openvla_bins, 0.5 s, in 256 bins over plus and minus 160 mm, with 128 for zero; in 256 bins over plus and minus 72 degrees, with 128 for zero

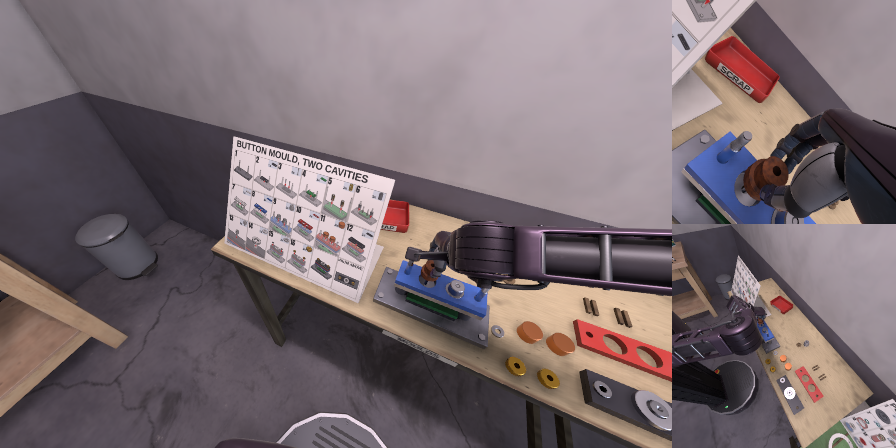R 198 85 493, 0 69 72, 29 -69 66, 20, tips 14 23 105, 21 57 105, 5 54 105, -8 36 47, -18 35 43. Base. Camera 560, 0 -69 -72

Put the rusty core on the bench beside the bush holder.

129 126 126 128 128 128 15 128 128 128 128 128 128 128 128 128 128 128 128 128 128 128 128 128 128
